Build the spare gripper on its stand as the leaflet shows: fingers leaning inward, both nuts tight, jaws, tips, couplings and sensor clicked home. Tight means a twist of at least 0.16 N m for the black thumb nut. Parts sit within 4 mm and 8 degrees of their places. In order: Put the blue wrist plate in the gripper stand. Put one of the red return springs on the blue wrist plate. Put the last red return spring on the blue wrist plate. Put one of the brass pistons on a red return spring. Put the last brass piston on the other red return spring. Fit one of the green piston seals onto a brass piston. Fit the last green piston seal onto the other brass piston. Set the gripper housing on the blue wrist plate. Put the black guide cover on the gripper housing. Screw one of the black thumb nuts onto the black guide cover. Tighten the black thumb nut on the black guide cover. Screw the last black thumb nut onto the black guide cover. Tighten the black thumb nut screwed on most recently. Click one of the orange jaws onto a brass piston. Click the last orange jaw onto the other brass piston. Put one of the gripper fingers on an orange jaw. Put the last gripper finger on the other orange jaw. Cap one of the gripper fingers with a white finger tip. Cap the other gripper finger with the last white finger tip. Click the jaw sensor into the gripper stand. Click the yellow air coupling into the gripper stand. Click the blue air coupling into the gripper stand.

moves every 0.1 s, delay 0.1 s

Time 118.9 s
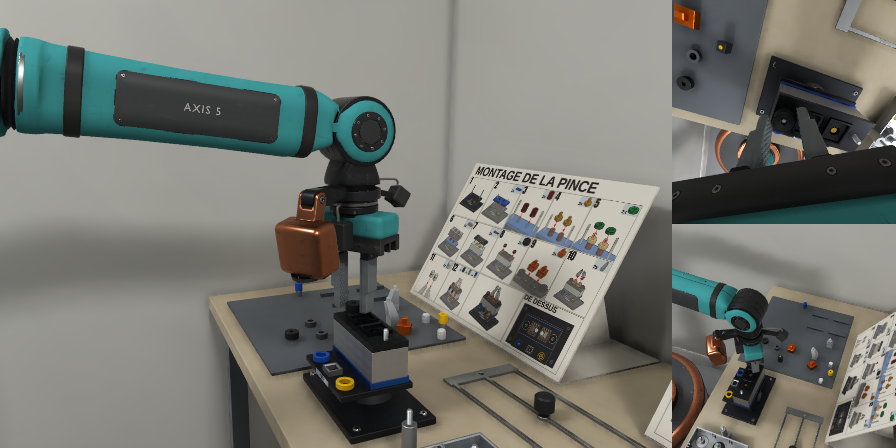C511 R507563423500600500586500449030

R499499500500433500500
R499499500500433500500
R499499500500433499500
R499499500500433499500
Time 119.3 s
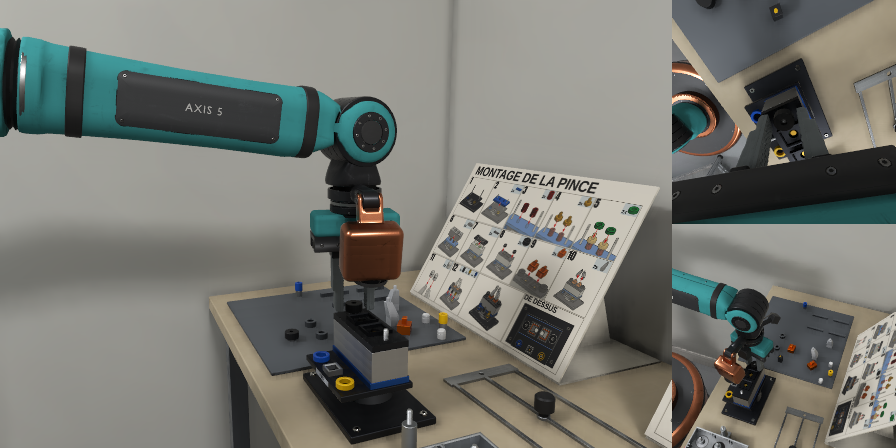C511 R507563423499600500597501526030

R499499499500432499500
R499499499500432500500
R500499500500433500500
R500499500500433500500
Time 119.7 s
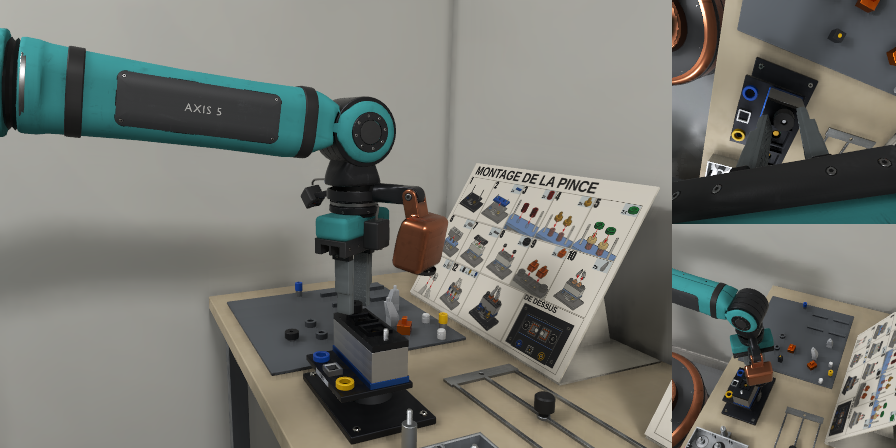C511 R507563423500600500556500583030

R499498500500433500500
R499498500501433500500
R499498500501434500500
R499499499501451500500
